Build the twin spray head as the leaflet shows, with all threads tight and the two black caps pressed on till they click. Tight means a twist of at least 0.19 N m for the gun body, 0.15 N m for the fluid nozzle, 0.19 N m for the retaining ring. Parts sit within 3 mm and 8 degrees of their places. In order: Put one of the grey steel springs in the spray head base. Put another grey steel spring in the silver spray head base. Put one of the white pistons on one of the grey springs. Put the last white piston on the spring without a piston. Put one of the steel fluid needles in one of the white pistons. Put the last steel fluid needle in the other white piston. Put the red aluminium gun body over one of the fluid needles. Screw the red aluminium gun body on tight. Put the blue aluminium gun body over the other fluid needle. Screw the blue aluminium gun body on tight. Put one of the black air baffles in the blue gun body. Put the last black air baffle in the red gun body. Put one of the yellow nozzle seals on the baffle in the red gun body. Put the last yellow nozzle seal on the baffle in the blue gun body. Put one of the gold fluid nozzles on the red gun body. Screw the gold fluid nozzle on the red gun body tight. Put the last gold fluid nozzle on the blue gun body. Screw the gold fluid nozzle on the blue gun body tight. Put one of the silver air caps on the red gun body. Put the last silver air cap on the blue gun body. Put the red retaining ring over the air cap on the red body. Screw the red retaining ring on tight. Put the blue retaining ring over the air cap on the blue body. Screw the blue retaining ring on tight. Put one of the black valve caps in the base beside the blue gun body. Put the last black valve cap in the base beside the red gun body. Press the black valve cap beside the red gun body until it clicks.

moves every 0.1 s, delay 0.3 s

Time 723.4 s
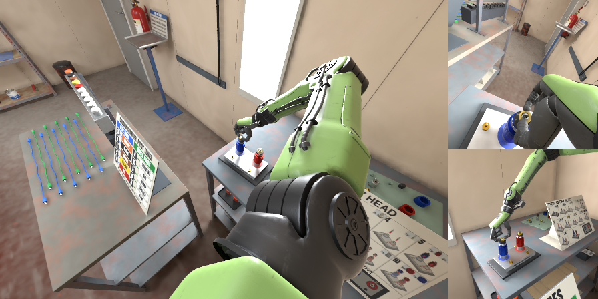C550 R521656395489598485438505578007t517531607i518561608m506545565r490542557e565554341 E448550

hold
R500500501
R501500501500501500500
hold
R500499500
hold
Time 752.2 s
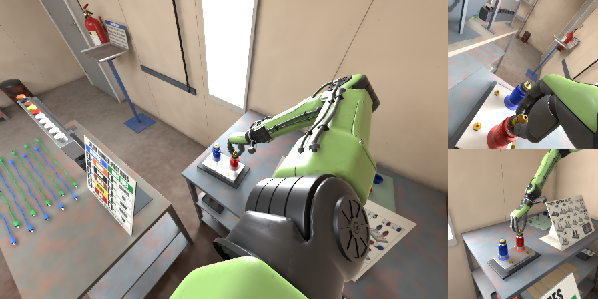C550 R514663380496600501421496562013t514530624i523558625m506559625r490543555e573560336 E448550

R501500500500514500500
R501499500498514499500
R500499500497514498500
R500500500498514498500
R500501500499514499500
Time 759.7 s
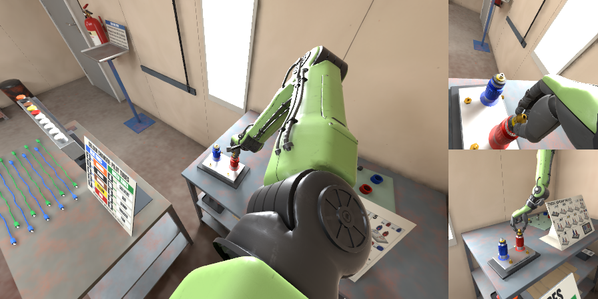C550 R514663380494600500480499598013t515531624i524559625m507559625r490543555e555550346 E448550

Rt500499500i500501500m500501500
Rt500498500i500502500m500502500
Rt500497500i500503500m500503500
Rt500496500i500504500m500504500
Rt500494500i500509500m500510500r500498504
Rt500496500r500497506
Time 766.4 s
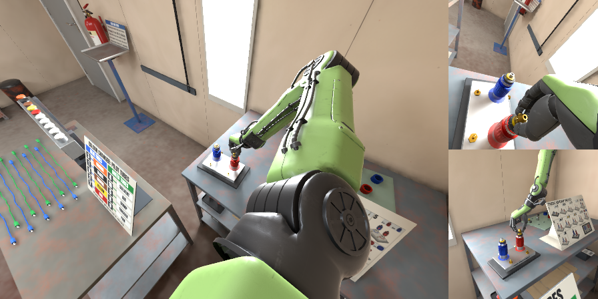C550 R514663380500600499461501592012t515531624i524559625m506560625r490542556e560551344 E448550

R501500500499512506500
hold
Rt501506498i500497499m500498499
Rt499500500i500499500m500499500
Rt500498500i500501500m500502500
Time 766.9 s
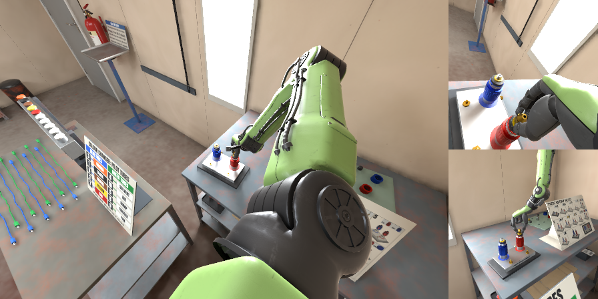C550 R514663380491600501485498599012t515531625i524559626m506559625r490543555e555550346 E448550

Rt500497500i500503500m500503500
Rt500497500i500504500m500504500
R500500500t500493500i500509500m500508500r500499503
Rt500495500i500508500m500508500r500499505
Rr500499505
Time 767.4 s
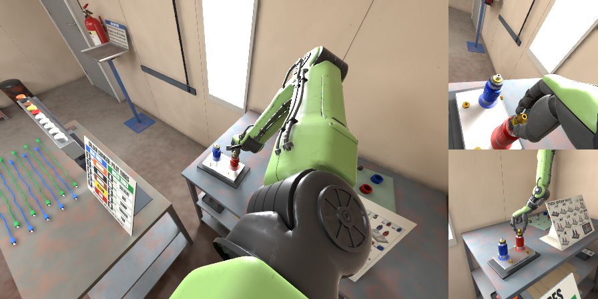C550 R515663380489599500488499599018t515529625i524561626m506562625r490543555e555550346 E448550

Rr500499505
Rr500499505
R499500500500497498500r500499504
R499500499501491495500r500499503
R498499499501487493500
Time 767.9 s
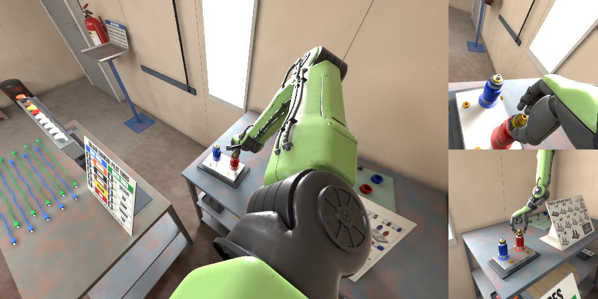C550 R515663380490599500488499599032t515523625i524570626m506570625r490542562e555550346 E448550

R498499500500485494500
R499499501499485496500
R499499500499484497500
R500499500499484499500
R500499500499485500500
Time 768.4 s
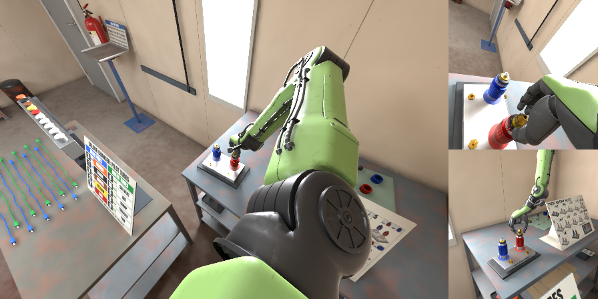C550 R514663380498600499469500595032t515523625i524570626m506570625r490540566e556550346 E448550

R500500500500485501500
R500500499501484500500
R500501499501484500500
R500500499500485500500
R500500500500485500500
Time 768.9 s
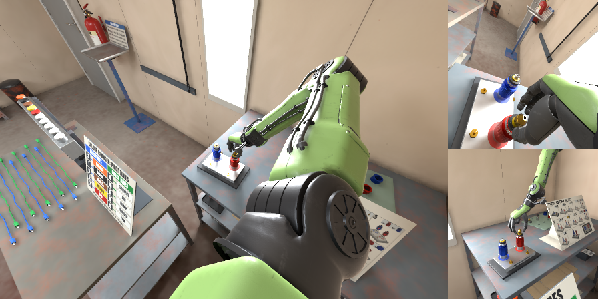C550 R514663380500600498444502583032t515523625i524570626m506570625r490540566e565554341 E448550

R499499500501485500500
R500500499502485500500
R500499499503485499500
R500499499505485498500
R499499498506484498500
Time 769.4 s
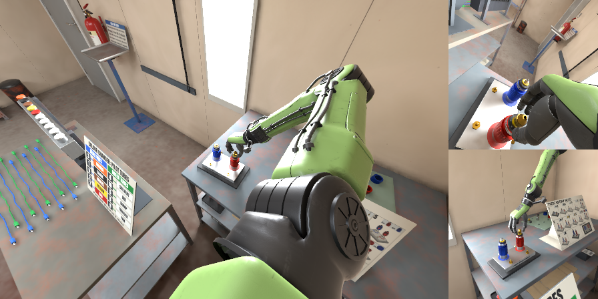C550 R514663380501600500423501564032t515523625i524570626m506570625r490540566e569557339 E448550

R499500498506485498500
R500499498506485498500
R500499499504488498500
R500500500502494499500
hold
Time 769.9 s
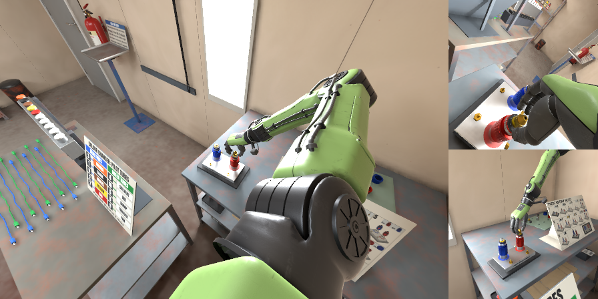C550 R514663379503599510409499541032t515523625i524570626m506570625r490540566e571558337 E448550

R499500500500500500500
hold
Rt500506500i500494500m500496501
hold
Rt500506500i500493500m500495500
Rt500505500i500493500m500494500
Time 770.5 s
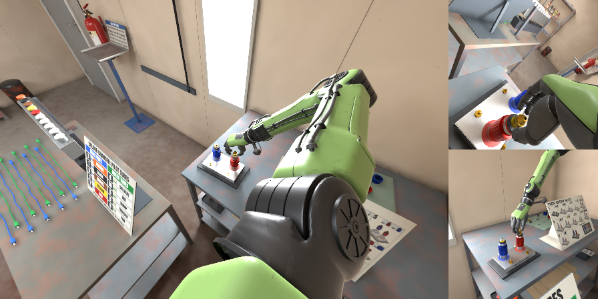C550 R514663379503599513406499533032t515523625i524570626m506570625r490540566e571558337 E448550

Rt500502500i500493500m500494500
R500500500t500500499i500493500m500494500
Ri500496499m500494499
Rt500503499m500499499
Rt500508499i499496499m500498499r500500499
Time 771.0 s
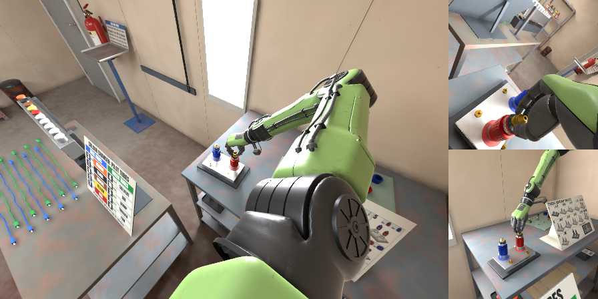C550 R514663379503599513406499533016t515529625i524559626m506561626r490540566e571558337 E448550

Rt501512497i498494498m500497498r500500497
hold
Rt501508498r500500497
R500500500499503500500i499494498r500500497
R500500501496509501500
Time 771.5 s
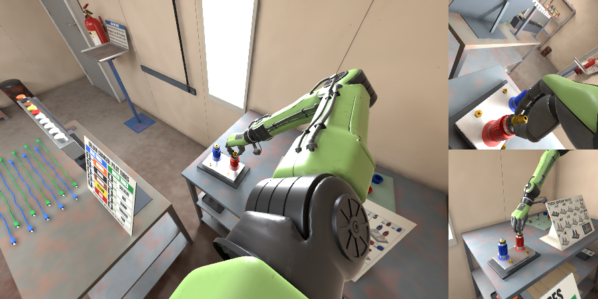C550 R514663379503599513406499533013t515531624i524558626m506560625r490540564e571558337 E448550

R500500501495514502500r500500497
R500500501494516502500
R500500501494516502500
R500500501495515502500r500501499
R500501501496515502500
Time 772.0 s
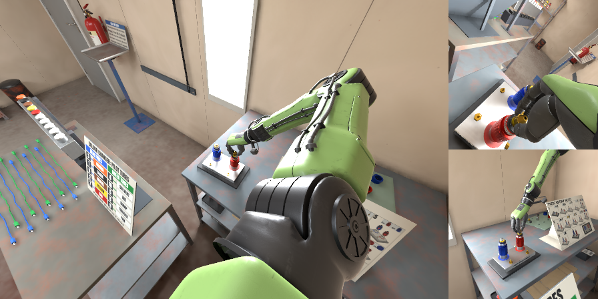C550 R514663379503600507411499546013t515530624i525557626m506560625r490540559e571558338 E448550

R500501500498515501500
R500501500499516500500t502508498r500501499
R500501500500516500500t502509498
R500500500500515500500t502510498m500496499r500501499
R501500500499515501500t502511497i498494498r500501499
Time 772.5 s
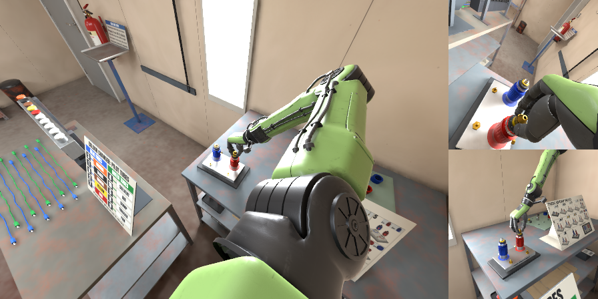C550 R514663380501600500427501568013t514530624i524557626m506560625r490541558e569557339 E448550

R501500500499515500500
R501500500499516499500
R500500500500516499500r500500499
R500501500501515500500t502509498
R501501500501515502500t502507498i499494498m500497499
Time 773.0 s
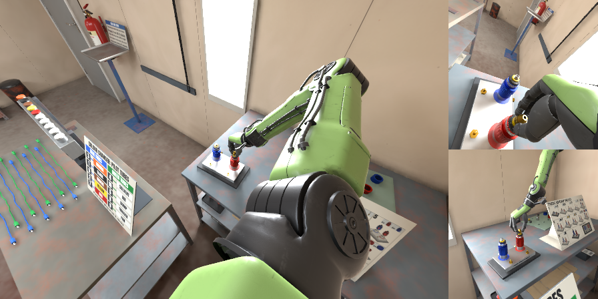C550 R514663380500600498449501586013t515531624i524557626m507560625r490543557e566554341 E448550

R501501499501515504500t502508498r500500501
R501501499501515506500
R502501499500515507500t501509498m499496499e495501502
R502500499499512506500t502510498i498493498
R501500500499506503500t502511497m500495498r500500499
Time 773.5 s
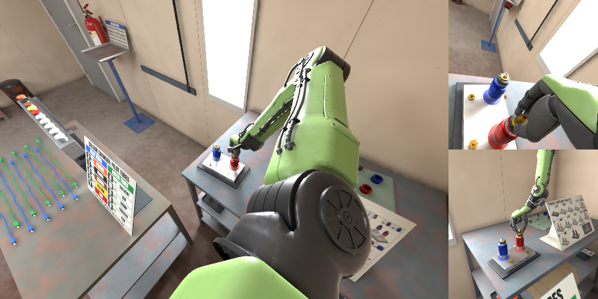C550 R514663380496600500474499597013t515530624i525557626m507560625r490543556e556550345 E448550

Rt501505499i499496499m500497499
R500500500t500499500i500499500m501500500r500500501
Rt500498500i500501500m500502500r500500501
Rt500497500i500503500m500503500
Rt500496500i500504499m500504500
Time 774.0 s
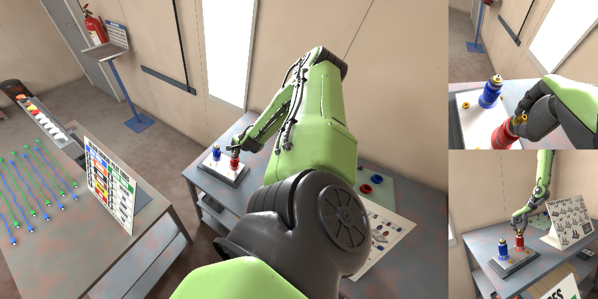C550 R514663380489599500488498599015t515530624i525558627m507560626r490543557e555550346 E448550

Rt500493500i501512499m500508500r500499502
Rt500495500i499511499m500507500r500499505
Rt500498500i499507500m500505500r500499505
Rr500499505
Rr500499504
R500500500500497498500r500499503
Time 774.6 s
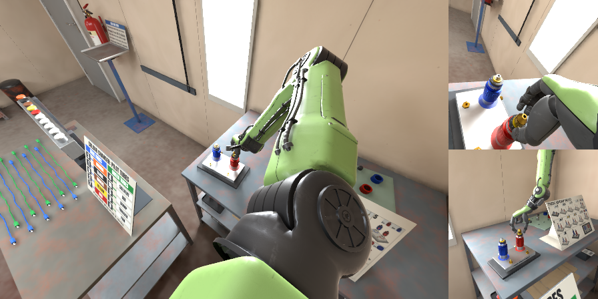C550 R514663380489599500488498599032t515523624i524570625m506569625r490542560e555550346 E448550

R499500500501491495500
R498499500500487493500
R498499500500485494500e507501497
R499500500499484496500
R500500500499484497500
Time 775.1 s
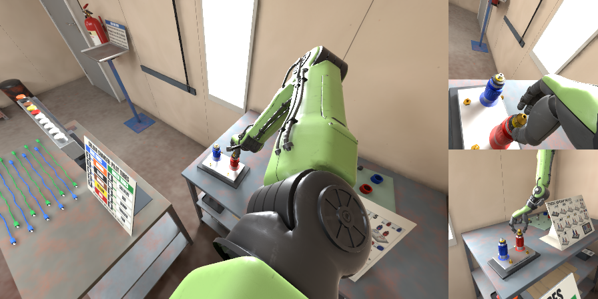C550 R514663380494600500480499598032t515523624i524571626m507570625r490540565e555550346 E448550

R501499500499485499500
R500499499499485500500
R499500499500484501500
R499500500501484500500
R500500500501485500500
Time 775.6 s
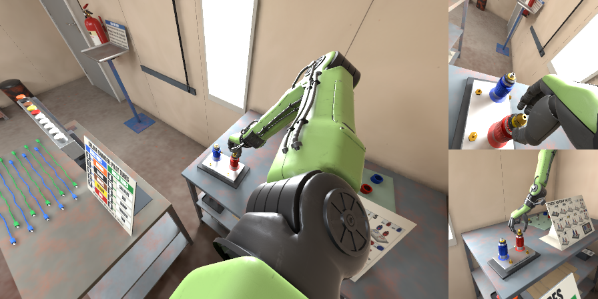C550 R514663380500600498454502589032t515523624i524571626m507570625r490540566e561552343 E448550

R500500500501485500500
R500500499500485500500
R500500499501485500500
R500499499502485500500
R499499499503485499500
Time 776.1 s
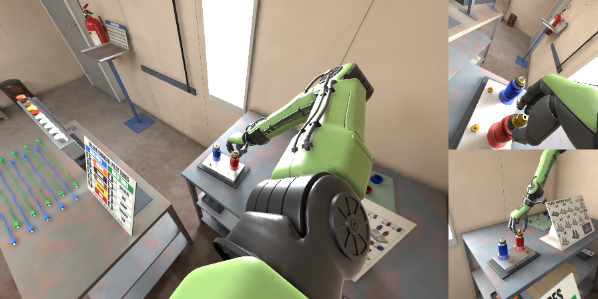C550 R514663380501600499431501572032t515523624i524571626m507570625r490540566e569556339 E448550

R499499499504484498500
R499500499505484498500
R499500499506485498500
R500499499506485498500
R500499498505488498500
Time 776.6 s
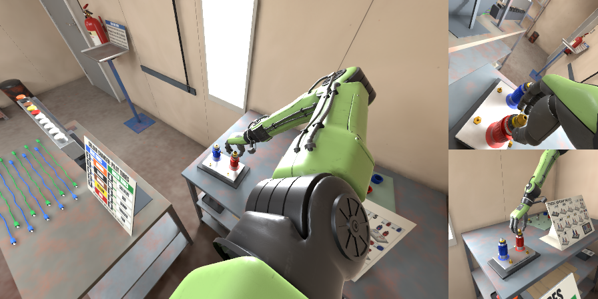C550 R514663379502600505413500550032t515523624i524571626m507570625r490540566e570557338 E448550

R500500499
hold
hold
hold
hold
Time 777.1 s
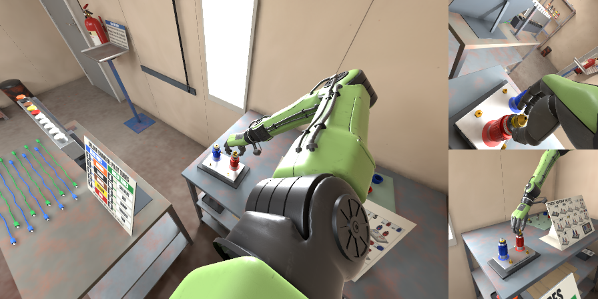C550 R514663379503599513406499533032t515523624i524571626m507570625r490540566e571558337 E448550

Rt500504500i500495500m500495500
Rt500505500i500494500
Rt500505500i500494500m500495500
Rt500505500i500494500m500494500
Rt500504500i500494500m500495500
Rt500502500i500493500m500494500
Rt500499500i500493500m500494500
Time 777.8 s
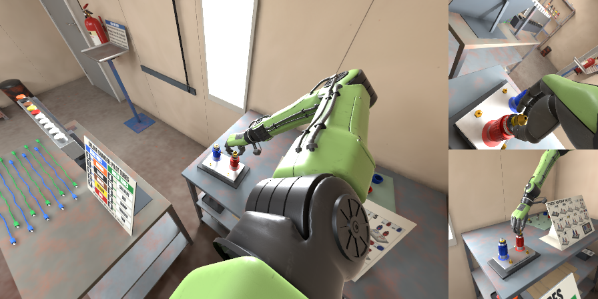C550 R514663379503599513406499533021t515528624i524564626m507565626r490540566e571558337 E448550

Rt500503499i499498499m500498499
Rt500508498i499497498m500498498r500500499
Rt501513497i499496498m499497498r500500497
Rm499496498
Ri499495498m500495498r500500497
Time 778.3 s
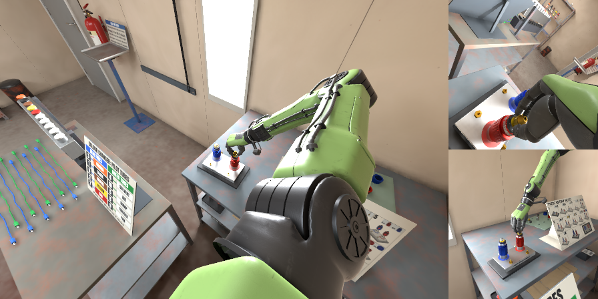C550 R514663379503599513406499533015t515529625i524558626m507560626r490540566e571558337 E448550

R500499500500501500500r500500497
R500500501497506501500
R500500501495511502500t500507498i499496499m499496498r500500497
R500500501494515502500
R500500501495516502500r500501498
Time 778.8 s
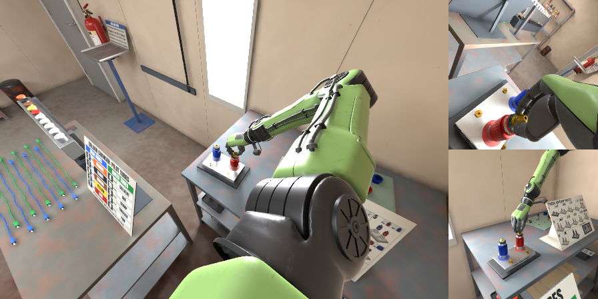C550 R514663379503599512406499534013t516531624i524559625m507560626r490541561e572559337 E448550

R500500501495516502500
R500501501495515502500
R500501501496515501500t502508498r500501499
R500501501498515501500
R500500500500515500500
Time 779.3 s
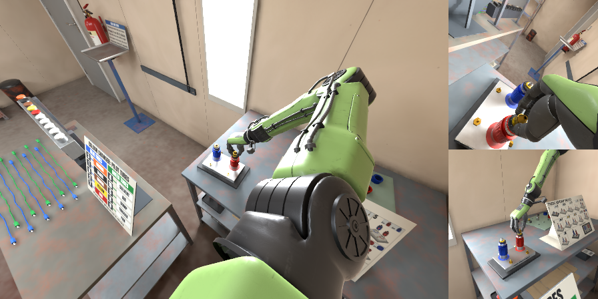C550 R514663379501600502419500558014t514531624i524558626m506560625r490541558e570558338 E448550

R501500500500516500500t502510498i499496499m500496499r500501499
R501500500499516500500
R500500500499515500500t502508498
R500500500500515500500i499495498
R500500500500515499500
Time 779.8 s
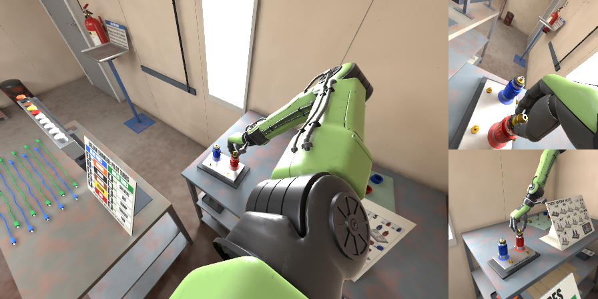C550 R514663380500600499438501578013t515531624i524559626m506560625r490543557e568556339 E448550

R500500500500516500500t502507498
R500501500501516501500
R501501500501515503500r500499501
R501500499501515504500i499496499m500497499
R502500499500515506500t502509498
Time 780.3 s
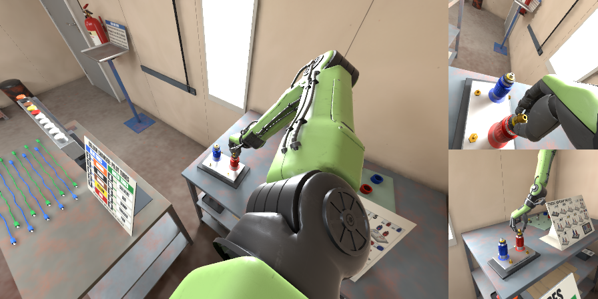C550 R514663380499600498462501592013t515531624i524558625m506560625r490543556e560551343 E448550

R502500500499514507500i498495499r500501499
R501500500499509505500t502507498
Rt502505499i499496499r499500500
Rt500502499i500499499m500499499r500499501
Rt500499500i501501500m500501500
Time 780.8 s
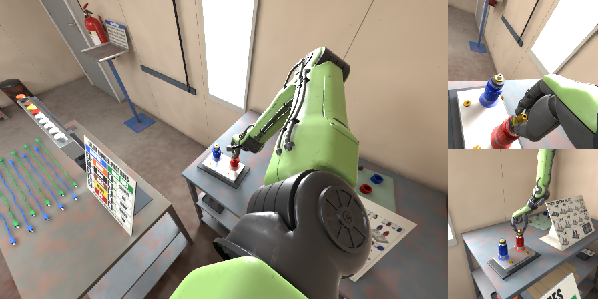C550 R515663380490599500487498599013t515531624i524559626m506560625r490543557e556550345 E448550

Rt500498500i500502500m500502500
Rt500497500i500503500m500504500
Rt500496500i500504500m500505500
Rt500494500i500510499m500508500r500499504
Rr500499505
Ri499505500r500498506
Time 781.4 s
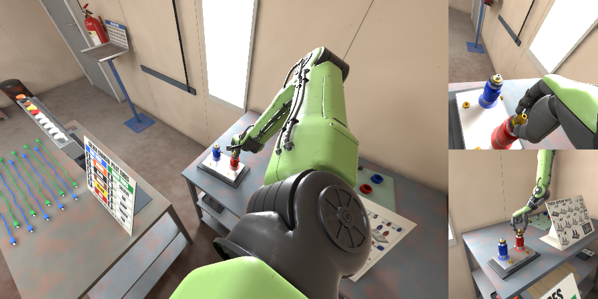C550 R515663380489599500488498599019t515528624i524562626m506563625r490542557e555550346 E448550

Rr500499505
R500500500500499499500
R499500500500494496500
R498500500501489494500r500500501
R498499500500486493500
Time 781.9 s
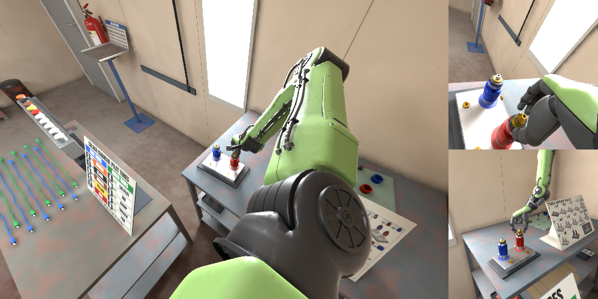C550 R515663380489599500488498599032t515523624i524570626m506570625r490540564e555550346 E448550

R499499500499485494500
R499499500499484496500
R500499499499484498500
R501500499499484500500
R500500499500485501500
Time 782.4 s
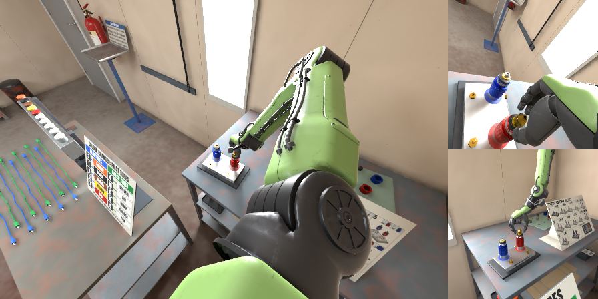C550 R514663380499600499467501594032t514523624i523570626m506570625r490540566e556550345 E448550

R500500500501485501500
R499500500501485500500
R499500500501484500500
R499500500500485500500
R500500500500485500500
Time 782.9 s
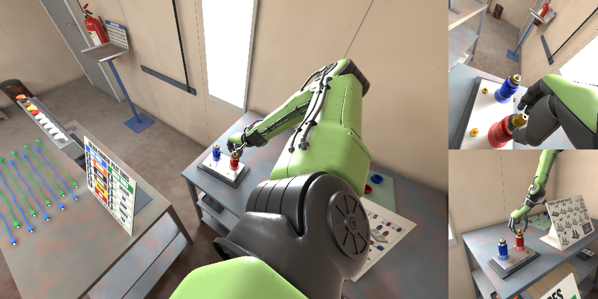C550 R514663380500600499442501581032t514523624i523570626m506570625r490540566e566555340 E448550

R500500499501485500500
R500499499503485499500
R499499499504485498500
R499499499505484498500
R499499498505484498500
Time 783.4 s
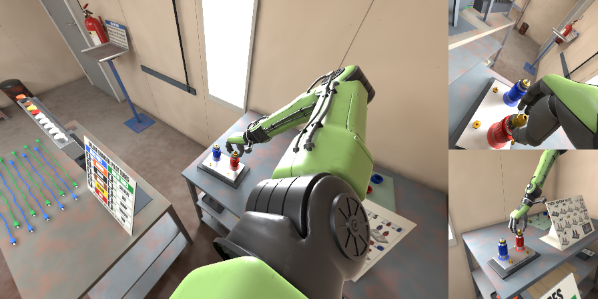C550 R514663379501600500422500562032t514523624i523570626m506570625r490540566e570557338 E448550

R500500498506485498500
R500500498506486498500
R500500499504491499500
hold
hold
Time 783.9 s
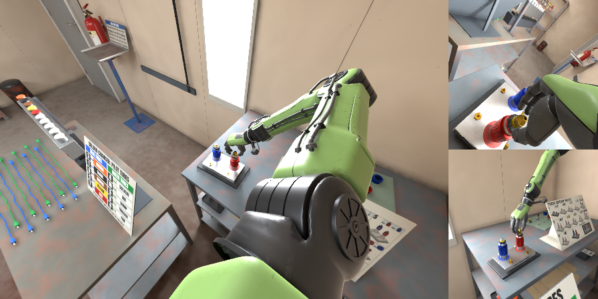C550 R514663379503600509409499540032t514523624i523570626m506570625r490540566e571558337 E448550

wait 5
Rt501505500i500494500m500495500
hold
Ri500494500m500495500
Rt500504500i500494500m501495500
Ri500494500m501495500
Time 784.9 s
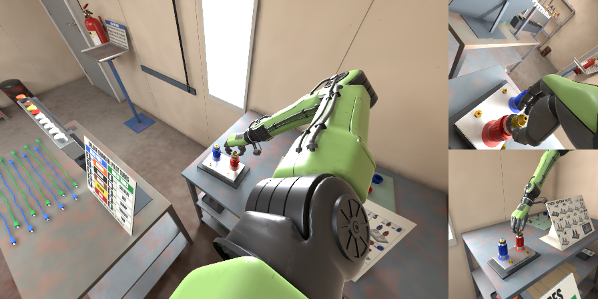C550 R514663379503599513406499533030t515524624i523569626m506569625r490540566e572559337 E448550

Rt500504500i500493499m500495500
Rt500499500i500493499m500495500
Rt500501500i500498500m500499500
Rt500506499i499498499m500498499r500500499
Rt501511497i499496498m499497497r500500497
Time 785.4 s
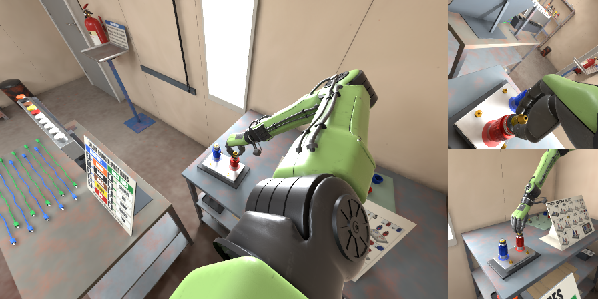C550 R514663379503599513406499533016t515529624i524560626m507561625r490540566e571559337 E448550

Rt501511497m499496498
Rt501511497i499494498m500495498r500500497
R499499500498503500500r500500497
R499499501496509501500
R500500501495514502500r500500497
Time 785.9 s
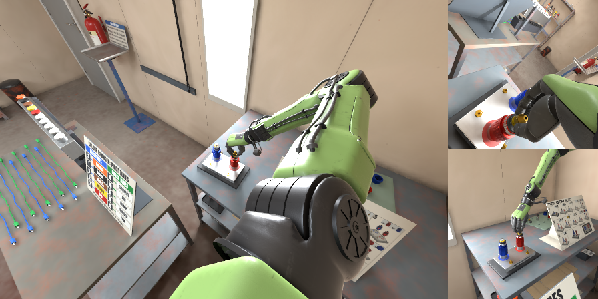C550 R514663379503599513406499533013t515531624i524558625m506560625r490540563e571559337 E448550

R500500501494516502500
R500500501494515502500r500501497
R500501501495515502500
R500501501496515502500
R501501500497516501500r500501499
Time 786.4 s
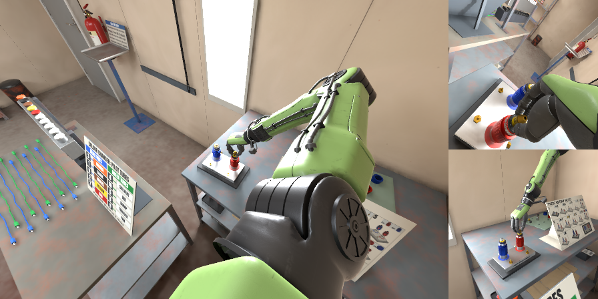C550 R514663380502600505414500551013t515531624i524558625m507560625r490540559e570558338 E448550

R500501500499516500500
R500500500500515500500t502509498r500501499
R501500500500515500500t502510497r500501499
R501500500499515500500
R501500500499515500500t502511497
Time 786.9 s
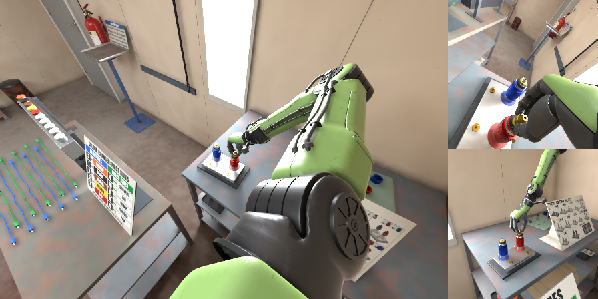C550 R514663380501600499431501573013t515530624i524557625m507559625r490542557e569556339 E448550

R500500500499516500500
R500500500500516500500
R500500500501515500500
R500501500501515501500
R500501500501515503500
